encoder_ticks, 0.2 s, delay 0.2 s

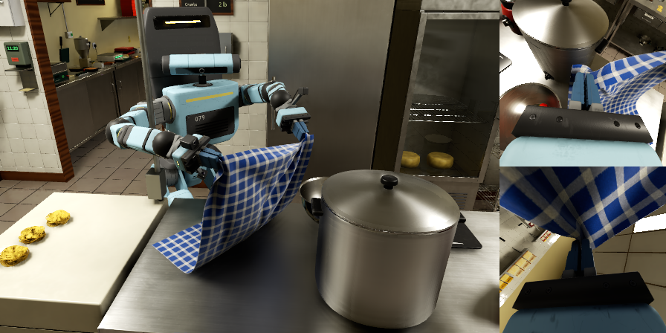R joints 97 42 -86 42 -40 20 148, 935 -518 405, 96 28 -3, -25 91 34, 2. L joints 106 -18 -102 24 -104 39 40, 891 -157 382, 87 -27 -42, -30 -95 0, 3. Torso joints 281. Camera 1634 -985 757, -71 58 -40, 64 77 0
3156,2520,1072,2526,1595,2270,3731,2,3250,1844,882,2316,868,2494,2498,3,281

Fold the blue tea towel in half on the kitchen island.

3163,2520,1068,2525,1593,2267,3736,0,3255,1842,884,2311,869,2491,2495,4,281
